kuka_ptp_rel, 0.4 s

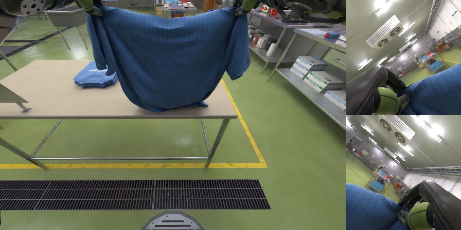R joints 122 49 -87 111 -135 71 -111, 561 -182 1275, 71 0 -70, 70 0 71, 0, tips 16 46 121, 23 59 126, 4 58 125, -13 52 122, -28 54 110. L joints 101 49 -60 111 41 -79 55, 560 205 1274, 71 0 -70, -70 0 -71, 0, tips 17 -46 121, 20 -62 126, 5 -57 125, -12 -54 122, -28 -56 109. Torso joints 363. Base. Head 0 46. Camera 99 0 1333, 70 0 -72, 0 -100 0

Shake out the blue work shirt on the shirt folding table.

R: GRIP(0.3)
SET_base({forward -51.8, left 0.5, turn_left -0.02})
